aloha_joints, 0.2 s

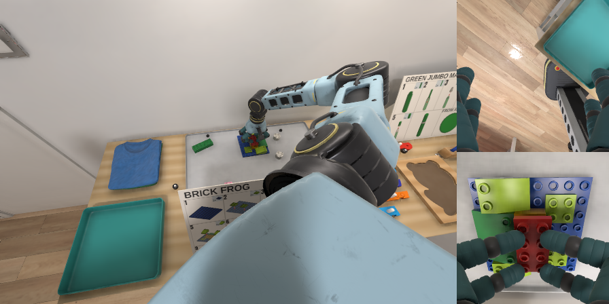R joints 30 85 -65 90 84 -56 -47, 358 -511 41, 0 0 -100, 61 79 0, 11, tips 19 -14 108, 19 14 108, -19 14 108, -19 -16 109. L joints 78 64 -54 100 -91 115 -56, 456 341 370, 0 0 -100, 0 -100 0, 112, tips 19 66 131, 19 -66 131, -19 -66 131, -19 66 131. Torso joints 727. Base. Head -48 55. Camera 102 -54 677, 38 -43 -82, -74 -67 0
[1.359, 1.122, -0.949, 1.753, -1.586, 2.009, -0.973, 1.00, 0.019, 0.066, 0.131, 0.019, -0.066, 0.131, -0.019, -0.066, 0.131, -0.019, 0.066, 0.131, 0.527, 1.476, -1.134, 1.565, 1.471, -0.969, -0.816, 0.10, 0.019, -0.014, 0.108, 0.019, 0.014, 0.108, -0.019, 0.014, 0.108, -0.019, -0.016, 0.109, 0.727, 0.000, 0.000, 0.000, -0.837, 0.959]

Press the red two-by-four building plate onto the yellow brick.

[1.359, 1.122, -0.949, 1.752, -1.587, 2.009, -0.973, 1.00, 0.019, 0.066, 0.131, 0.019, -0.066, 0.131, -0.019, -0.066, 0.131, -0.019, 0.066, 0.131, 0.525, 1.478, -1.136, 1.570, 1.462, -0.960, -0.808, 0.13, 0.019, -0.015, 0.108, 0.019, 0.015, 0.109, -0.019, 0.015, 0.108, -0.019, -0.015, 0.108, 0.727, 0.000, 0.000, 0.000, -0.837, 0.959]
